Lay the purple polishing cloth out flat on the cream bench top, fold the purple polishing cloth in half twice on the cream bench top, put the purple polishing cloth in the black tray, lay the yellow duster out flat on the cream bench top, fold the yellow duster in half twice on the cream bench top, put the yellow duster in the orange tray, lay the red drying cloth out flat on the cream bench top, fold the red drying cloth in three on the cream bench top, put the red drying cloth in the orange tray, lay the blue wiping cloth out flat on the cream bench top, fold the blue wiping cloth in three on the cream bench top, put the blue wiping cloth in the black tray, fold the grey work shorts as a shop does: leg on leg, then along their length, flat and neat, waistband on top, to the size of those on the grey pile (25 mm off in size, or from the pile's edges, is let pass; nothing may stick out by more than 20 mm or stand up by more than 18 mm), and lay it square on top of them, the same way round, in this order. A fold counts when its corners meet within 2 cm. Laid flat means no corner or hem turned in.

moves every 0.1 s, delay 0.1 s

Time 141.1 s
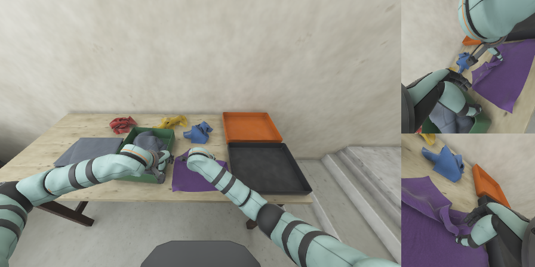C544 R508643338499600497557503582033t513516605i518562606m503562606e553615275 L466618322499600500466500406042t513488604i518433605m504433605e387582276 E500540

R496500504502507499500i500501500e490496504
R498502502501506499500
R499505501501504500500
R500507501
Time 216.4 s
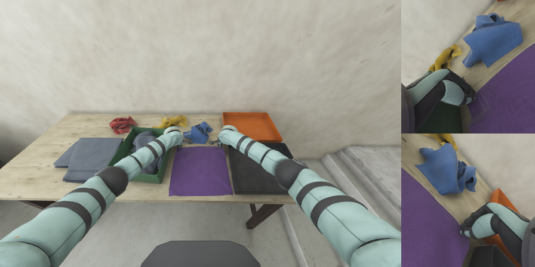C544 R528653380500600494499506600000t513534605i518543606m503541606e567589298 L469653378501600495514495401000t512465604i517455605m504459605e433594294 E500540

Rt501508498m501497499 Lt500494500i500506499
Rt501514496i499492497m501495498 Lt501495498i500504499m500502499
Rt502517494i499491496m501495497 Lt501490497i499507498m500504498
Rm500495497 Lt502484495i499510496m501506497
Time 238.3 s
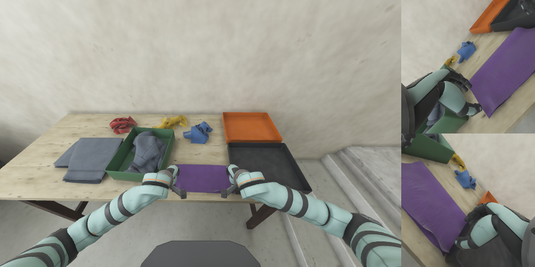C544 R532634319500600506489494599039t513513604i518565605m503565605e603605266 L472634319500600506490506401040t513487604i518435605m504434605e407615259 E500540

R511477517497489500500 L492478525497511500500
R511477517497489500500 L493477525498511500500
R511478516498490499500 L493477523498510500500
R509482512498492499500 L494482518498508500500
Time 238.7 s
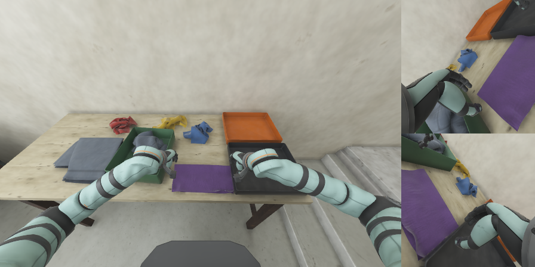C544 R537623327500600501472499596039t513513604i518565605m503565605e610592272 L469623330500600502474502404040t513487604i518435605m504434605e402605270 E500540

R506488508498494500500 L495487512499506500500
R503494504 L497493506
R501498500 L499498501500501500500
hold
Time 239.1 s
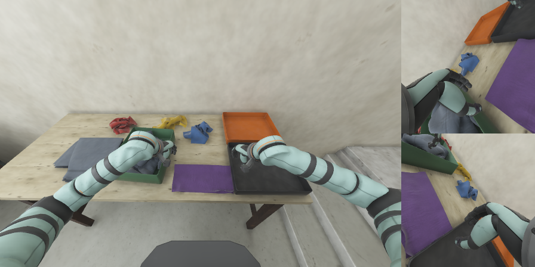C544 R539618330500600499465501594039t513513604i518565605m503565605e613585274 L467618335500600500467500406040t513487604i518435605m504434605e400600275 E500540

hold
hold
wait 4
R492502499500496500500 L495498499
R482504499501492500500 L489495500
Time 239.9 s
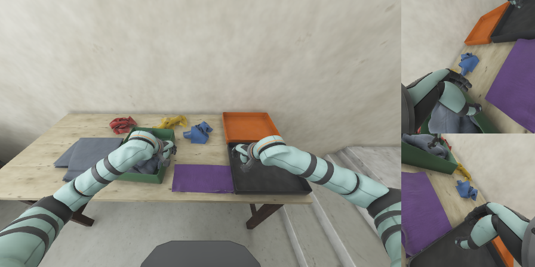C544 R539618330500600499464501593039t513513604i518565605m503565605e613585275 L467618335500600500466500406040t513487604i518435605m504434605e400600275 E500540

R473507500501488500500 L482494502
R466510500500485500500 L478492503
R463510499500484500500 L476491503
R462509499500483500500 L476490502
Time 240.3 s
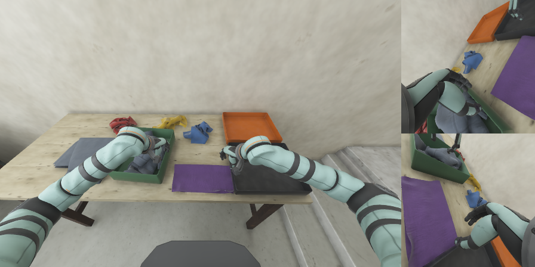C544 R526622330501600500447501585039t513513604i518565605m503565605e607588279 L459614336500600500466500406040t513487604i518435605m504434605e395597273 E500540

R463509499500483501500 L476489502
R464509499501483501500 L476490502
R463510499501483500500 L476491502
R463510500500484500500 L476491503
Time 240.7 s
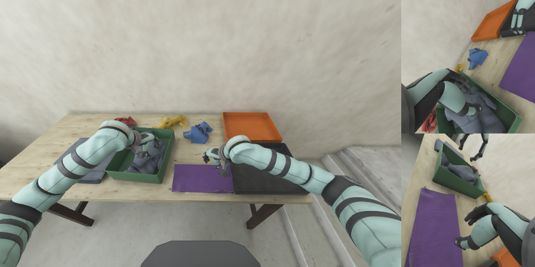C544 R510626330501600500426501568039t513513604i518565605m503565605e596591286 L448610337500600500466500406040t513487604i518435605m504434605e388592270 E500540

R464510500500484501500 L475491503
R465510500500483501500 L476492502e490493492
R467511501501483500500 L479493501
R469512500501483500500 L481495501
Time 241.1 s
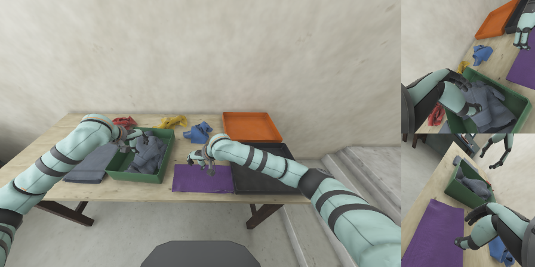C544 R493630331501600500411501546039t513513604i518565605m503565605e583592292 L437605339500600500466500406040t513487604i518435605m504434605e383587266 E500540

R472512499500483501500 L485498500
R474513498500484501500 L489500499
R475515499501484501500 L490500499
R475516499501484500500 L490501499
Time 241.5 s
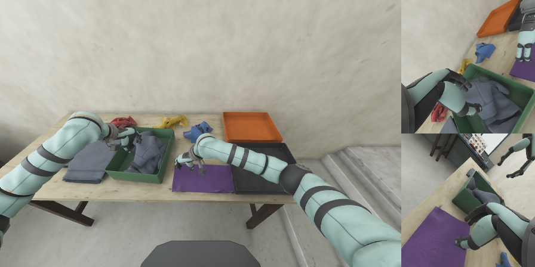C544 R481636331501600500402501522039t513513604i518565605m503565605e571593295 L431604339500600500466500406040t513487604i518435605m504434605e380585263 E500540

R478515499500486500500 L492501499
R482514499500489500500 L494501499
R488513499501494500500 L497500499
R493513499
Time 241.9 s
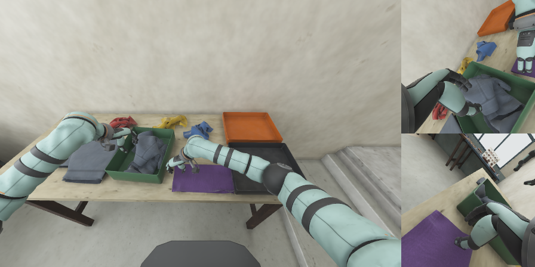C544 R471642331501600500400501503039t513513604i518565605m503565605e558593296 L427605339500600500466500406040t513487604i518435605m504434605e379585260 E500540

R495514499
R494514499 L501501499
R496511499
R497507499
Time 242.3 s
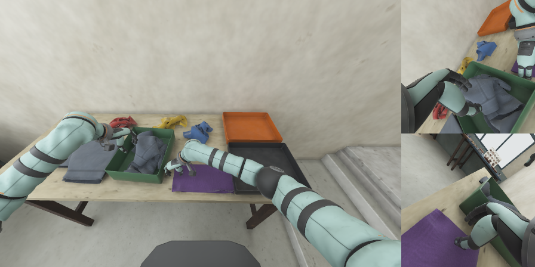C544 R468648331501600501400501502039t513513604i518565605m503565605e553595295 L427605339500600500467500406040t513487604i518435605m504434605e378584260 E500540

R499504500
hold
hold
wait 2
R502500499 L501500499
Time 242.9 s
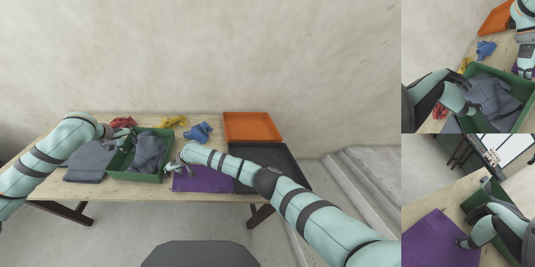C544 R468649331501600501400501502039t513513604i518565605m503565605e552595294 L427605339500600500466500406040t513487604i518435605m504434605e378584260 E500540

L502499499
hold
hold
hold
R500504499499500500500
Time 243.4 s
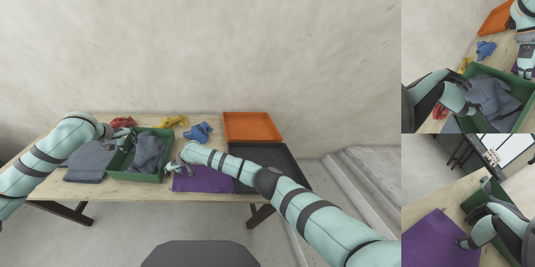C544 R468649331501600501400501502039t513513604i518565605m503565605e552595294 L427604339500600500466500406040t513487604i518435605m504434605e378584260 E500540

R500507498499500499500
R501508498
R501507499
R501505499
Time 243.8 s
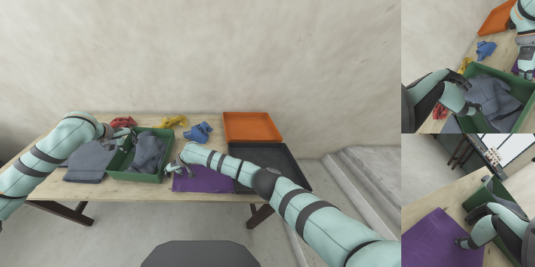C544 R468652330502600500400502502039t513513604i518565605m503565605e551596294 L427604339500600500466500406040t513487604i518435605m504434605e378584260 E500540

hold
hold
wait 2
R501502499
R501504499
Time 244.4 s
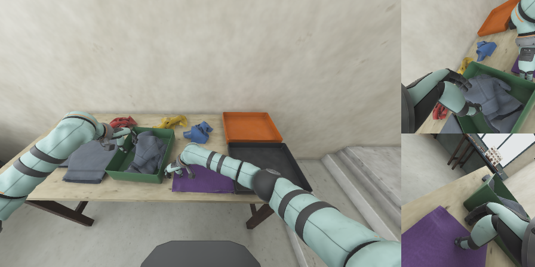C544 R468653330502600500400502502039t513513604i518565605m503565605e551596293 L427604339500600500466500406040t513487604i518435605m504434605e378584260 E500540

R501505499
hold
R501504499
Ri500500501
hold
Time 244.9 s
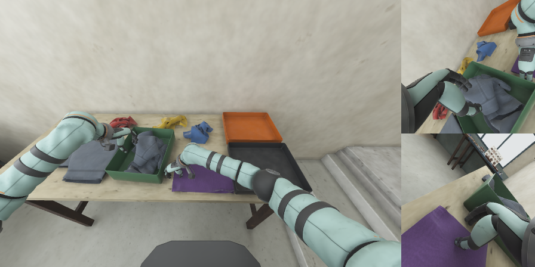C544 R468653331502600500400502502039t512513604i518565605m503565605e550596293 L427604339500600500466500406040t513487604i518435605m504434605e378584261 E500540

hold
Ri501501500
R501504500t501501501
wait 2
Rt500501500i500501500
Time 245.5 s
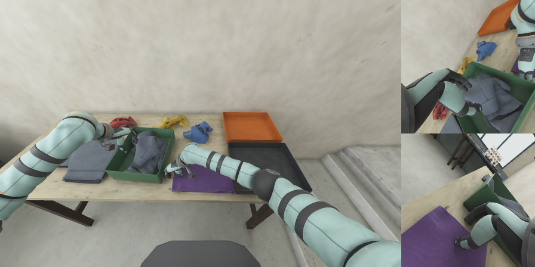C544 R468653331502600500400502502040t513513605i518565605m503565605e550596293 L427604339500600500466500406040t513487604i518435605m504434605e378584261 E500540

R502504499500500499500
R502503499500500498500i499501500
hold
R502504499500500499500
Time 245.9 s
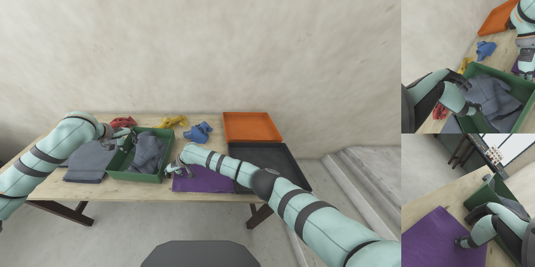C544 R468653331503600500400503503040t513513605i518566605m503566605e550596294 L427604339500600500466500406040t513487604i518435605m504434605e378584261 E500540

hold
hold
Ri500499500
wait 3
R502504499500500500500
hold
R502505499m501499501
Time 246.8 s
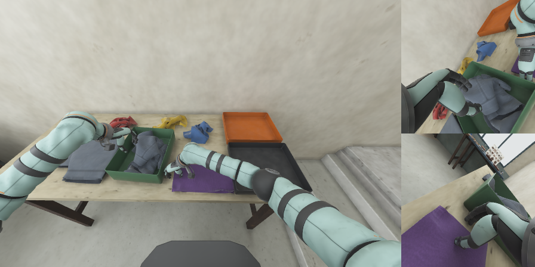C544 R468653331503600500400503502040t513514605i518566605m503566605e550596294 L427604339500600500466500406040t513487604i518435605m504434605e378584261 E500540

Rt500499500
R502504499
hold
Rt500500499
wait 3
R502505499500500501500
R502505499500500502500t500500501
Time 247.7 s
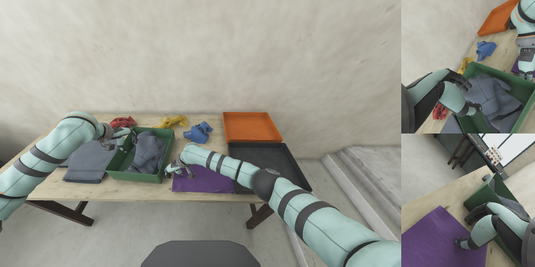C544 R468653331503600500400503503039t513513604i518565605m504565605e550596293 L427604339500600500466500406040t513487604i518435605m504434605e378584261 E500540

R502504499
Rm500501500
hold
Rm499501500
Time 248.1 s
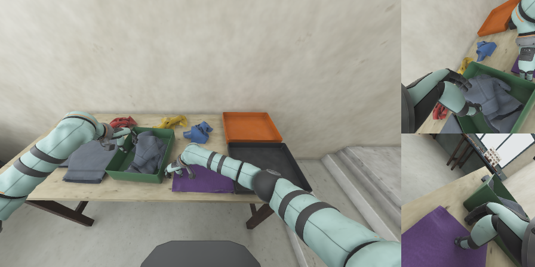C544 R468653331501600500400501503039t513514605i518565605m504565606e551597293 L427604339500600500466500406040t513487604i518435605m504434605e378584261 E500540

Rt500499500
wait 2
Rt500505500i500495500m500494500
Rt500511500i500489500m500489500
Rt500512500i500488500m500488500
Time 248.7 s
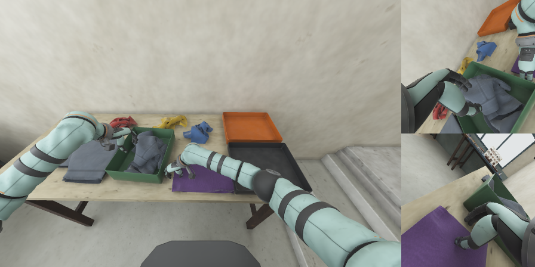C544 R468653331501600500400501503036t513514604i518562605m503563605e551597293 L427604339500600500466500406040t513487604i518435605m504434605e378584261 E500540

Rt501500500i500488500m500487500
Rt501504499i500498499m500498499
R500504499t501513497i500495498m500497498
Rt502520495i499492497m500496498
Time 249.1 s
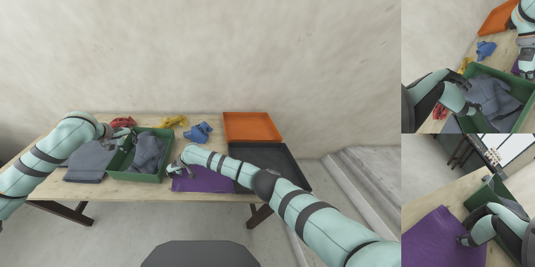C544 R468653331501600500400501503018t513521604i518551604m503552605e551597293 L427604339500600500466500406040t513487604i518435605m504434605e378584261 E500540

R501503499t502520494i499490497m500495498
R501503499t501514496
Ri500495498m501497499
R501503500t501507498i500494498m501497499
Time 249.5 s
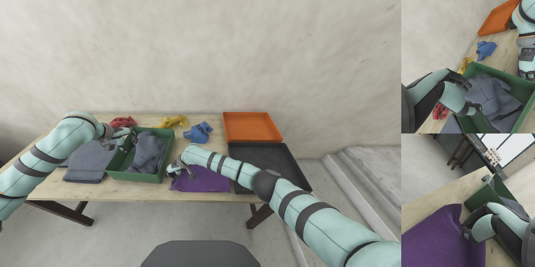C544 R468653330501600500400501503000t514536600i517544603m503548603e551597293 L427604339500600500466500406040t513487604i518435605m504434605e378584261 E500540

R501503500m500497499
R501504499t500506498i500494499m500496500
Ri500494498
Rt501507497i500494498m500496499
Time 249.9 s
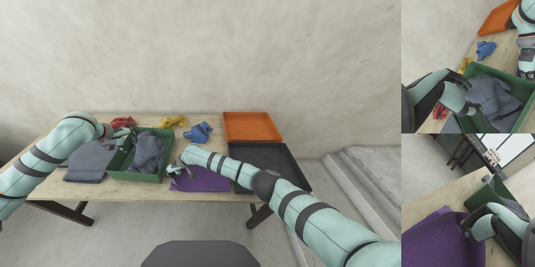C544 R468653331500600500400500503000t514537601i517542603m504546603e551597293 L427604339500600500466500406040t513487604i518435605m504434605e378584261 E500540

Rt501509497i500494498m500496499
hold
Rm500496499
Rt500507497
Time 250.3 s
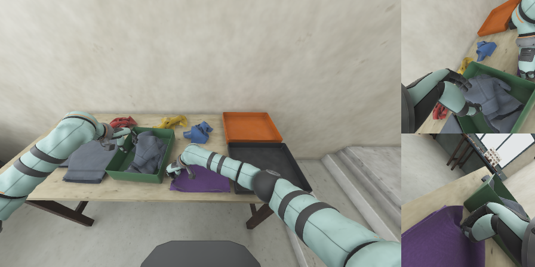C544 R468653331500600500400500503000t514537601i518541603m503545604e551597293 L427604339500600500466500406040t513487604i518435605m504434605e378584261 E500540

Rt500505498i499496498m500496499
Rt500503499i499498499m500497499
Rt500504499i499497499
R503503500t501509497i499494498m501495499
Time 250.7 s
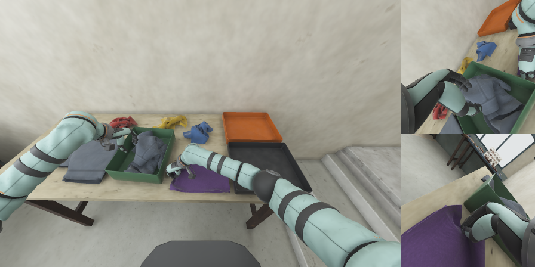C544 R468653331500600500400500502000t514537602i517541603m503545604e551597293 L427604339500600500466500406040t513487604i518435605m504434605e378584261 E500540

R502502500t501510496i499493497
R501501500m501495498
R501500500t501511496i500492497m500494498
hold
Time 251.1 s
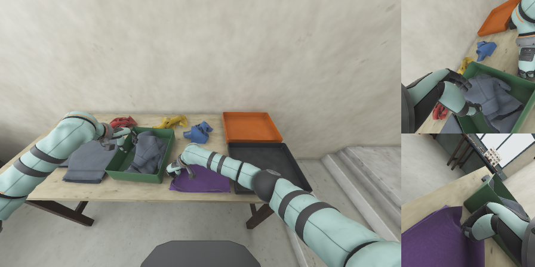C544 R468653330501600500400501503000t514537602i516541603m504544604e551597293 L427604339500600500466500406040t513487604i518435605m504434605e378584261 E500540

R501500499t501511495
Rt501512495i499491496m501494497
hold
hold
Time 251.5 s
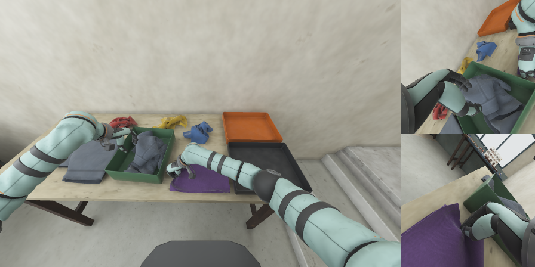C544 R468653330501600500400501503000t513538602i516541604m504544605e551597293 L427604339500600500466500406040t513487604i518435605m504434605e378584261 E500540

R501499499m500494497
R502497499
R502494498
R503492498500500501500
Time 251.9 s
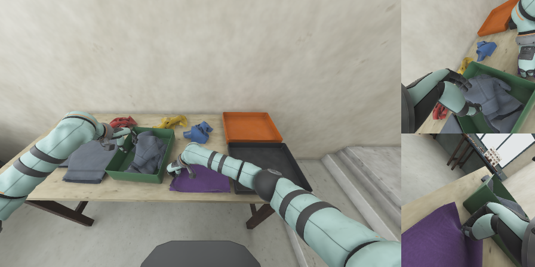C544 R469652330501600500400501503000t514538602i515541604m504544605e552596293 L427604339500600500466500406040t513487604i518435605m504434605e378584260 E500540

R505492498
R506492499
R507492499
R508492499
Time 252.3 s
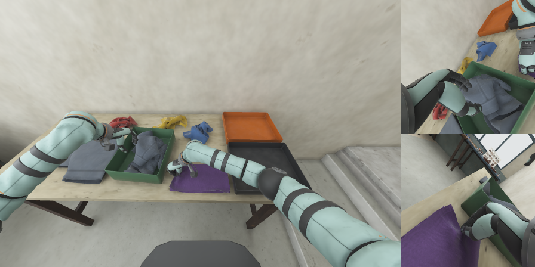C544 R470648330500600500400500503000t513538602i515541604m504544605e555596294 L427604339500600500466500406040t513487604i518435605m504434605e378584260 E500540

R508493499
R509493499
R508495500
R505496500
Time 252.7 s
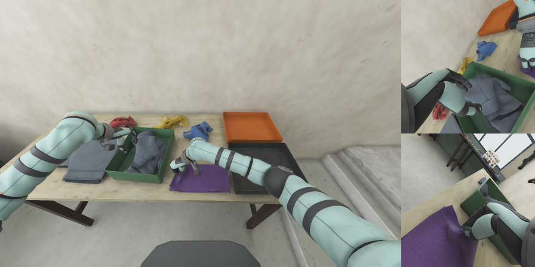C544 R474644330500600500400500503000t514538602i515541604m504544605e559595295 L427604339500600500466500406040t513487604i518435605m504434605e378584260 E500540

R503498500
hold
hold
hold
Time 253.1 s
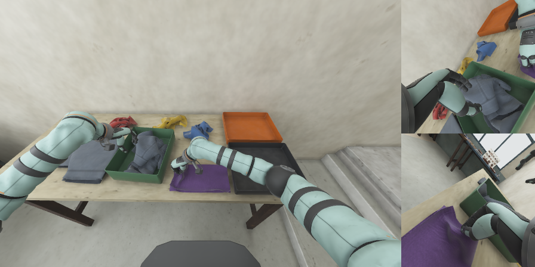C544 R475643330500600500400500503000t514538602i515541604m504544605e561594295 L427604339500600500466500406040t513487604i518435605m504434605e378584260 E500540

hold
R499501498
R497503498
R495504499
R494505499
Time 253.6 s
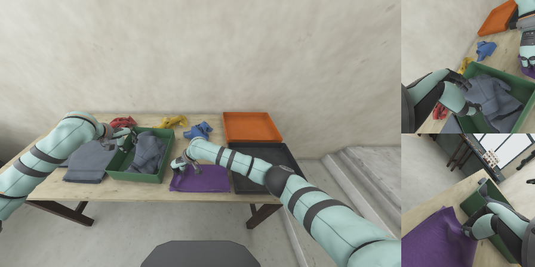C544 R474644330500600500400500502000t514538602i515541604m504544605e560595295 L427604339500600500466500406040t513487604i518435605m504434605e378584260 E500540

R493506499
R492506499
R493505499
R493505499m500494497
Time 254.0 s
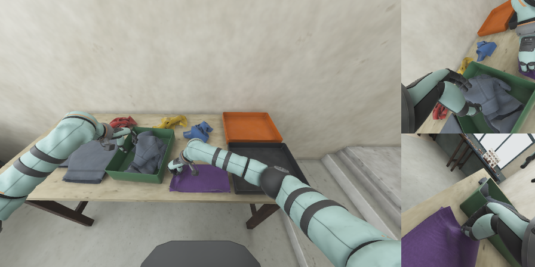C544 R471646330500600500400500503000t514538602i515541604m504544605e556595295 L427604339500600500467500406040t513487604i518435605m504434605e378584260 E500540

R493505499
R493506499
R495507499m501494497
R497508498
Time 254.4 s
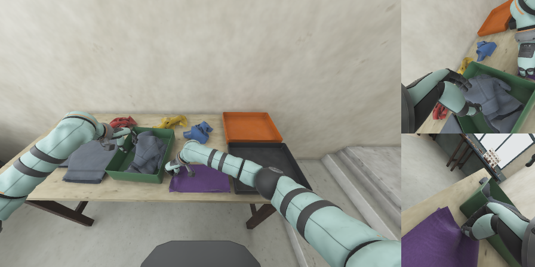C544 R467648330500600500400500503000t513538602i515541604m503543605e552595294 L427604339500600500467500406040t513487604i518435605m504434605e378584260 E500540

R498507498
R498505498
hold
hold
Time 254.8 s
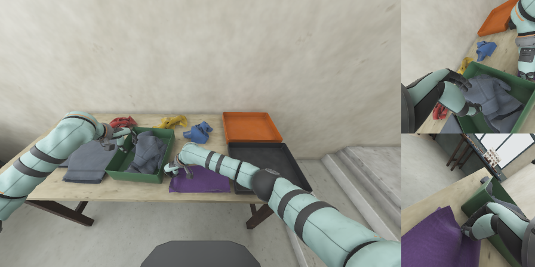C544 R466651329500600500400500503000t514538602i515541604m504543605e550596293 L427604339500600500466500406040t513487604i518435605m504434605e378584260 E500540

R501501499
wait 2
Rt501510496i501491496m500496498
Rt500500499i502500499m500503499
Rt499488502i502511501m500510500
Rt499484502i502514501m500513500
Rt499486502
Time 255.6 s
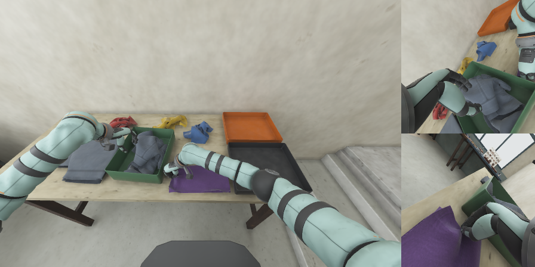C544 R466651329500600500400500503000t513536602i517545604m504547605e550596293 L427604339500600500466500406040t513487604i518435605m504434605e378584260 E500540

hold
hold
Rt500499500
hold
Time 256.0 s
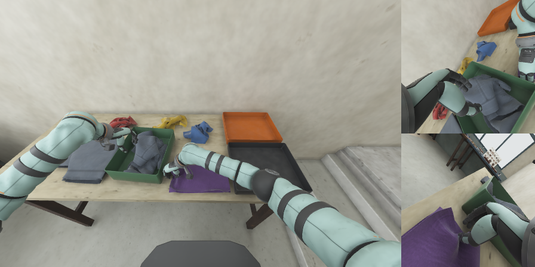C544 R466651329500600500400500503021t512522604i518556606m504556605e550596293 L427604339500600500466500406040t513487604i518435605m504434605e378584260 E500540

hold
Rm499502501
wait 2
R501498500m500501500
R501495500500499499500
R500492499
R500490499
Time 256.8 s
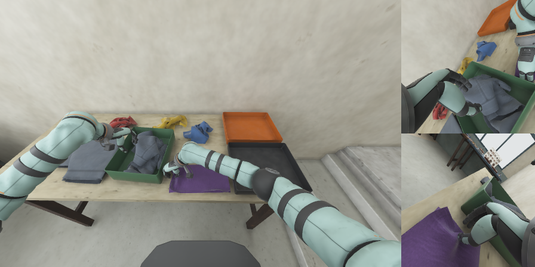C544 R466650329501600500400501502022t513522604i518556606m503557606e550596293 L427604339500600500466500406040t513487604i518435605m504434605e378584260 E500540

R503490499
R505492499
R508494500m500499500
R510495501
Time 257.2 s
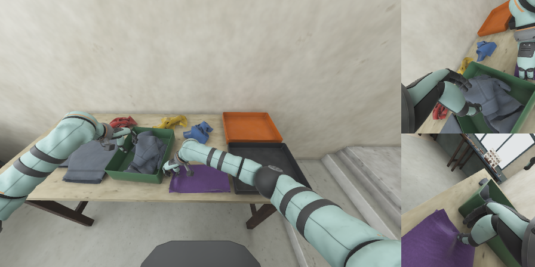C544 R467645329501600500400501502022t513522604i518556606m503558606e552594295 L427604339500600500466500406040t513487604i518435605m504434605e378584260 E500540

R510496501
R510496501
R509497500
R506497499
